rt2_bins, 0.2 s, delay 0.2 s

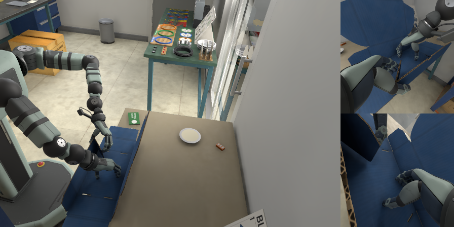R 630 -152 835, 1 0 -100, 82 58 1, 61, tips 13 3 105, 18 75 105, 3 77 105, -11 76 102. L 545 -54 869, -13 -69 -71, -98 18 0, 51, tips 12 -7 104, 17 -72 106, 3 -71 105, -10 -71 102. Base. Camera 928 -666 1628, -10 78 -62, 98 20 9

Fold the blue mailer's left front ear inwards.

0 128 128 128 128 128 128 181 128 128 128 128 129 128 128 128 128 128 128 128 126 123 130 128 128 139 120 128 128 128 128 125 128 128 133 128 128 133 128 128 128 128
